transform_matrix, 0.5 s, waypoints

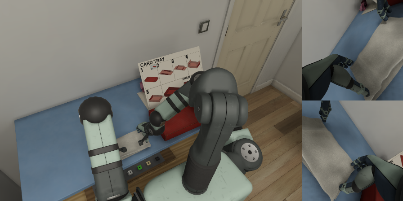R 471 -42 37, 2 0 -100, 99 11 2, 59, tips 12 3 104, 17 75 105, 3 75 105, -11 76 102. L 473 155 38, 3 0 -100, -99 10 -3, 80, tips 13 7 104, 17 -85 106, 4 -86 105, -10 -87 103. Base. Camera -87 206 911, 62 -33 -71, -47 -88 0
right matrix: -0.111 0.994 0.024 0.471 0.994 0.111 0.000 -0.042 -0.003 0.024 -1.000 0.037; gripper: 0.059; thumb: 0.012 0.003 0.104; index: 0.017 0.075 0.105; middle: 0.003 0.075 0.105; ring: -0.011 0.076 0.102
left matrix: -0.105 -0.994 0.026 0.473 -0.995 0.105 0.000 0.155 -0.003 -0.025 -1.000 0.038; gripper: 0.080; thumb: 0.013 0.007 0.104; index: 0.017 -0.085 0.106; middle: 0.004 -0.086 0.105; ring: -0.010 -0.087 0.103
base: 0.000 0.000 0.000

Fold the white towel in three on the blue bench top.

right matrix: -0.106 0.994 0.024 0.472 0.994 0.106 0.001 -0.043 -0.002 0.024 -1.000 0.014; gripper: 0.081; thumb: 0.012 -0.007 0.104; index: 0.017 0.086 0.105; middle: 0.003 0.086 0.105; ring: -0.011 0.086 0.102
left matrix: -0.105 -0.994 0.027 0.474 -0.994 0.105 0.001 0.155 -0.004 -0.027 -1.000 0.013; gripper: 0.081; index: 0.017 -0.086 0.106; ring: -0.010 -0.087 0.102
